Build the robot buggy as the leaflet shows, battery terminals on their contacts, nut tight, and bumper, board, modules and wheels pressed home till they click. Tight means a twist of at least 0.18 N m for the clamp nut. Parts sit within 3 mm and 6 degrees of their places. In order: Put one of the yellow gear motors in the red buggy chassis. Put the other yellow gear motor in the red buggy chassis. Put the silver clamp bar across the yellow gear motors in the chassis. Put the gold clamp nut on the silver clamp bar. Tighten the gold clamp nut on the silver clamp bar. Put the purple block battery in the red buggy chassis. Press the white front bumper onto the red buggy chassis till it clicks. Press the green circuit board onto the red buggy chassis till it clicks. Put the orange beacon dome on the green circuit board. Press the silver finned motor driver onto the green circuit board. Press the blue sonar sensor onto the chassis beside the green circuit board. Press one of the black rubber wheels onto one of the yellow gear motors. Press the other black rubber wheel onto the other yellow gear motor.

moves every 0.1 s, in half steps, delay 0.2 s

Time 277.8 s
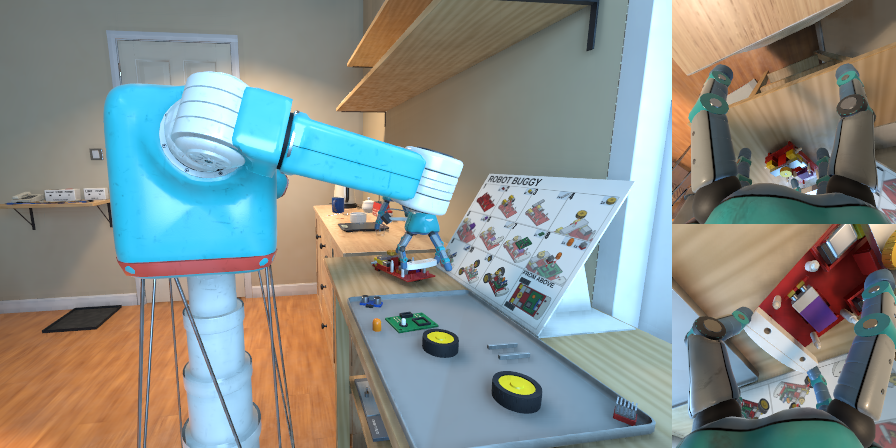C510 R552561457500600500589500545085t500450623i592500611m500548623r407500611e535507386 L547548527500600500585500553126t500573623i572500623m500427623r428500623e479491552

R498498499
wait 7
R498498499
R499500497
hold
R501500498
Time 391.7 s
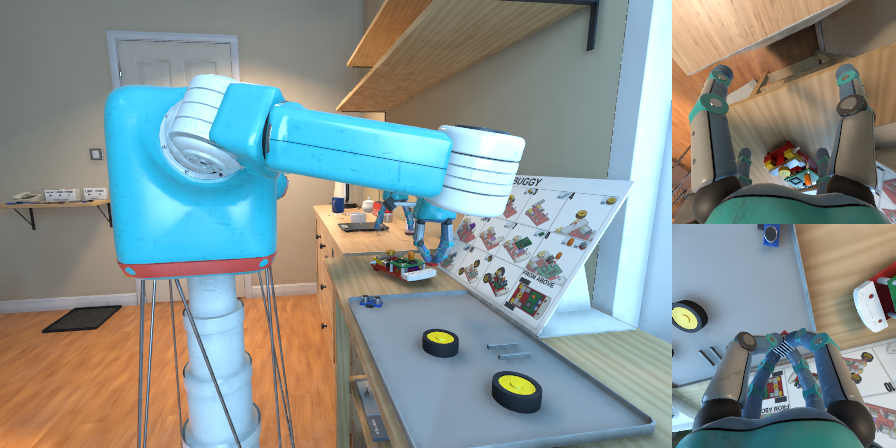C510 R548547425500600501583500556010t500489622i512500623m500512622r487500623e540502356 L547548527500600500585500553126t500573623i572500623m500427623r428500623e479491552

R483500576501508498500
R484500579501508498500e494494577
R483498581500506500500
R483498581502504501500
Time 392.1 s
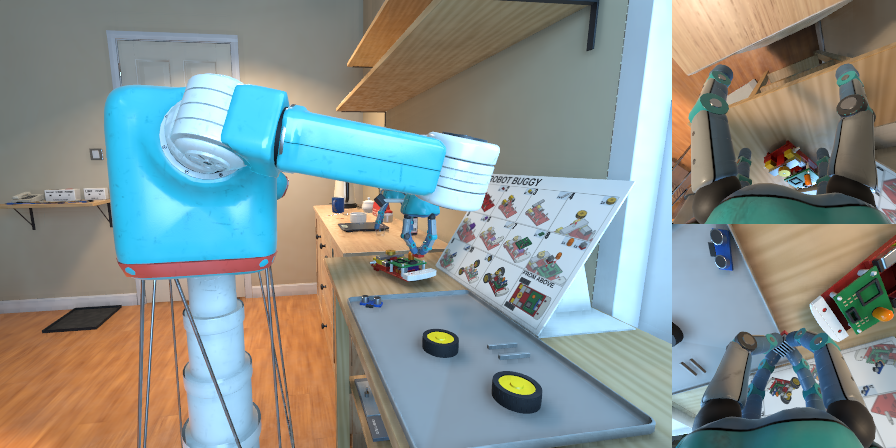C510 R545547443500600500586500551010t500489622i512500623m500512622r487500623e540502373 L547548527500600500585500553126t500573623i572500623m500427623r428500623e479491552

R486508580503504499500
R488516574
R488520561
R491522545
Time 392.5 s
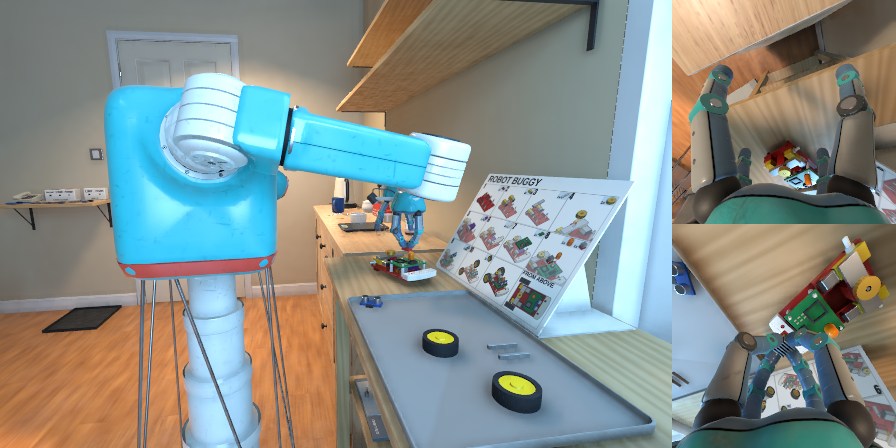C510 R542549461499600501588500548010t500489622i512500623m500512622r487500623e535501391 L547548527500600500585500553126t500573623i572500623m500427623r428500623e479491552

R495520524
R496518507
R498512499
hold
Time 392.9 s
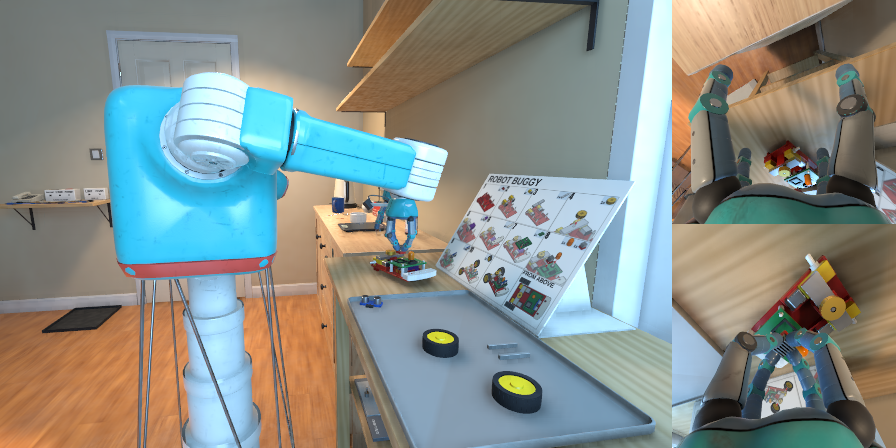C510 R541554469500600501588500548010t500489622i512500623m500512622r487500623e532503397 L547548527500600500585500553126t500573623i572500623m500427623r428500623e479491552

hold
hold
hold
hold
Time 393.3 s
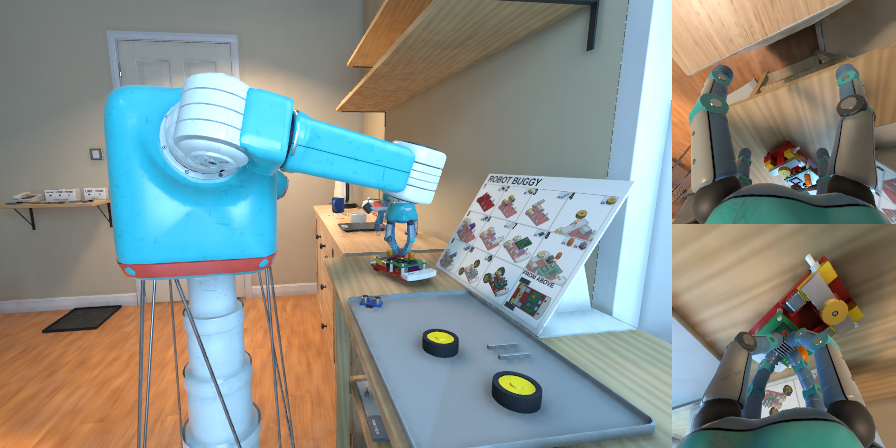C510 R541555469500600501588500548010t500489622i512500623m500512622r487500623e532503397 L547548527500600500585500553126t500573623i572500623m500427623r428500623e479491552

hold
hold
hold
R498498499498500499500
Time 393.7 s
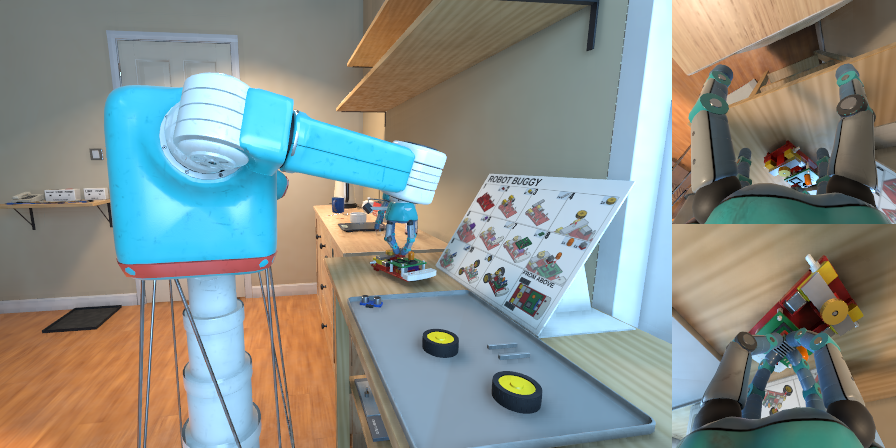C510 R541555469500600501588500548010t500489622i512500623m500512622r487500623e532503397 L547548527500600500585500553126t500573623i572500623m500427623r428500623e479491552

R498500499
R498502499498502499500
R498504499496502498500
R498504499
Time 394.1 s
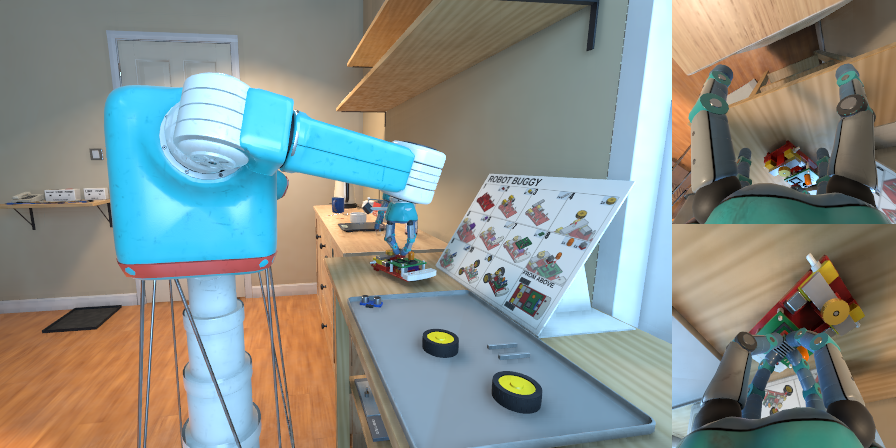C510 R541556469500600500588500548010t500489622i512500623m500512622r487500623e532503397 L547548527500600500585500553126t500573623i572500623m500427623r428500623e479491552

R498502499497500501500
R498502499497500501500
R498500499498500499500
hold
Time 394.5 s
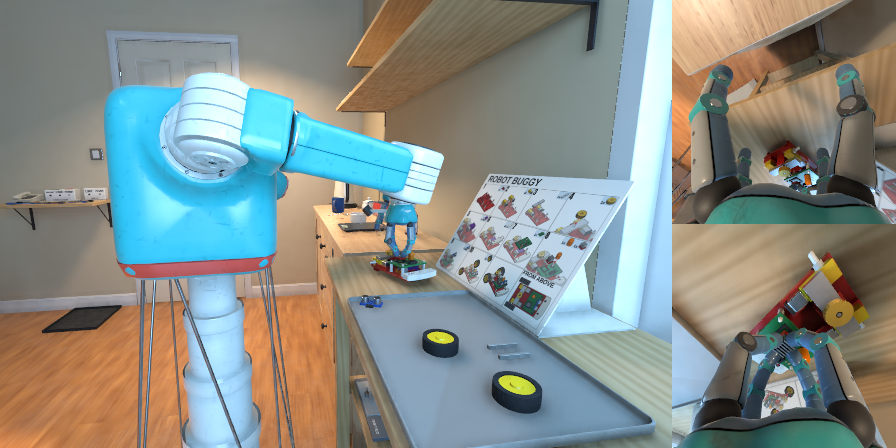C510 R541557469500600498588501547010t500489622i512500623m500512622r487500623e531504398 L547548527500600500585500553126t500573623i572500623m500427623r428500623e479491552

hold
hold
hold
hold
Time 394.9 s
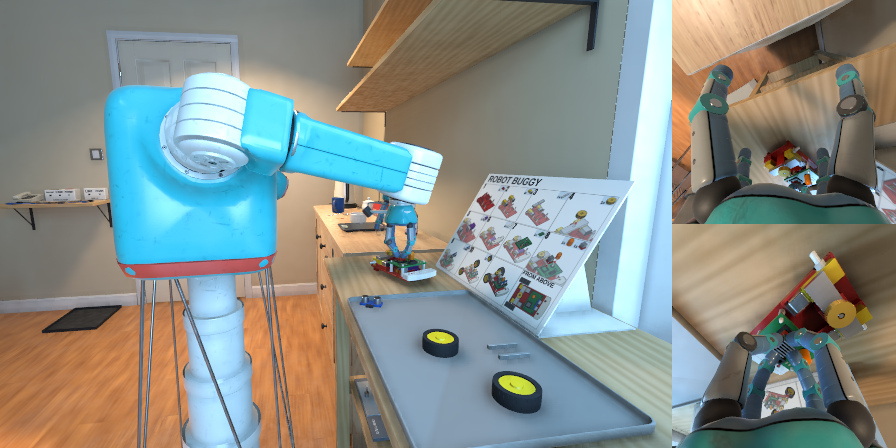C510 R541557469501600497588501547010t500489622i512500623m500512622r487500623e531504399 L547548527500600500585500553126t500573623i572500623m500427623r428500623e479491552

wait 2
R498498499
hold
R498500499
hold
R497500501
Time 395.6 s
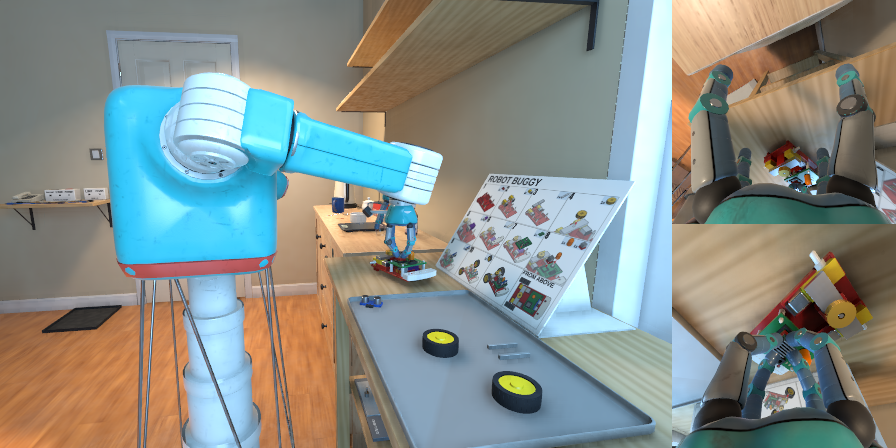C510 R541558469501600497588501547010t500489622i512500623m500512622r487500623e531504398 L547548527500600500585500553126t500573623i572500623m500427623r428500623e479491552

hold
R498500499
R499500497
R498500499
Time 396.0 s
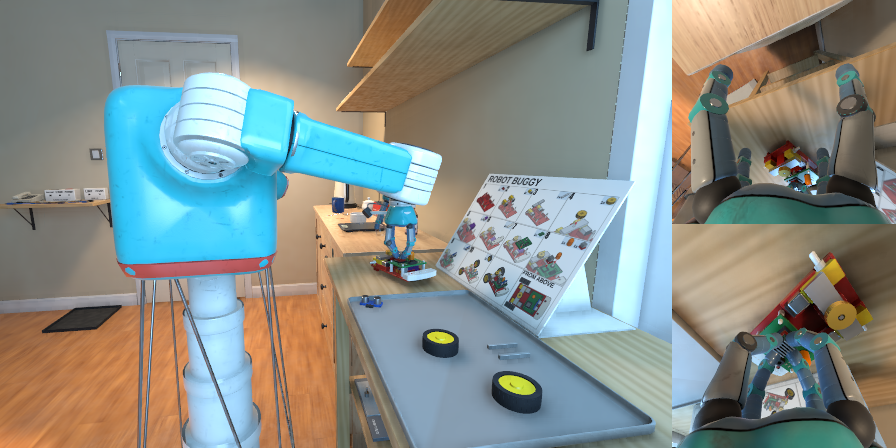C510 R541558469501600497588501547010t500489622i512500623m500512622r487500623e531504399 L547548527500600500585500553126t500573623i572500623m500427623r428500623e479491552

R498500499
R498500499
hold
R498500499
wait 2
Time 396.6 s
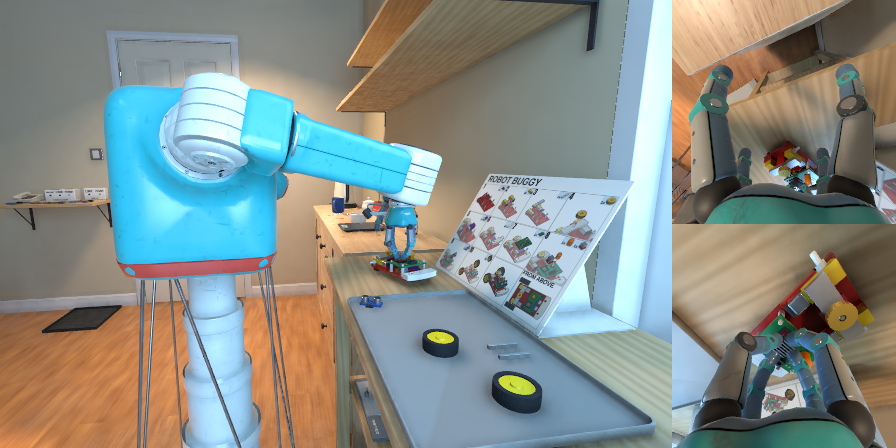C510 R541559469501600497588501547010t500489622i512500623m500512622r487500623e531504399 L547548527500600500585500553126t500573623i572500623m500427623r428500623e479491552

hold
hold
hold
hold
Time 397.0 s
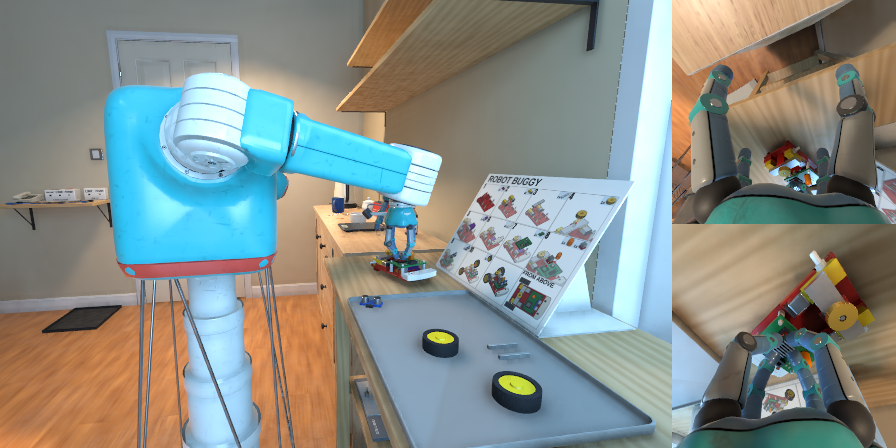C510 R541559469501600497588500547009t500489622i512500623m500511622r487500623e531504398 L547548527500600500585500553126t500573623i572500623m500427623r428500623e479491552

R498500499t500522484i467501473m500468473r534501473
Rt500523483i466501472m500467472r535501472
Ri466501472r535501471
R498502499i466501472r535501471
R498504499i466501471m500467471r535501471
R498506499i466501471r535501471
hold
R498508499
R498510499
Ri466501472m500467472r535501471
hold
R498510499
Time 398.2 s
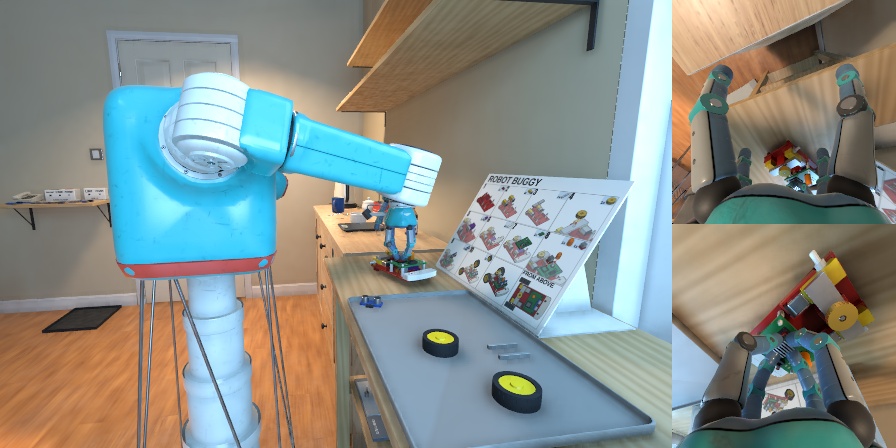C510 R541559469502600498588499547009t500489622i512500622m500511622r487500622e531505398 L546548527500600500585500553126t500573623i572500623m500427623r428500623e479491552

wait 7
R499508497
R499506497
R499504497
hold
R496502498
R496500498
R496498498
R496496498
R498494499
R498492499
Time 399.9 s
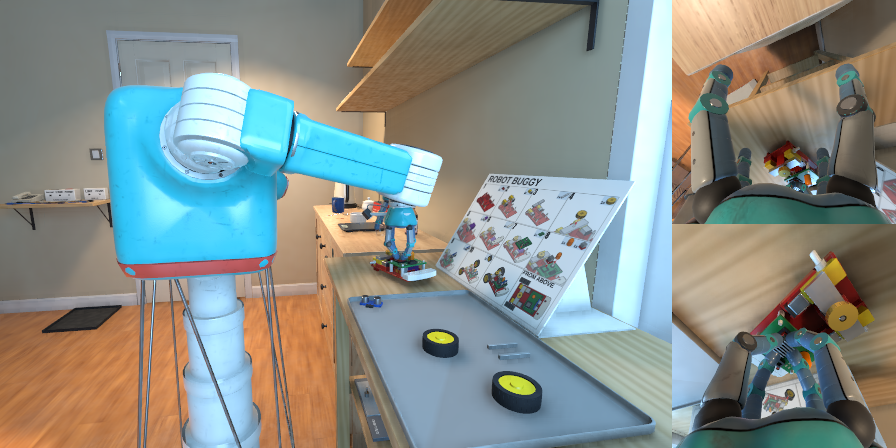C510 R541559469501600498588500547009t500489622i512500622m500511622r487500622e531505398 L547548527500600500585500553126t500573623i572500623m500427623r428500623e479491552

R500490500
hold
R498492499
hold
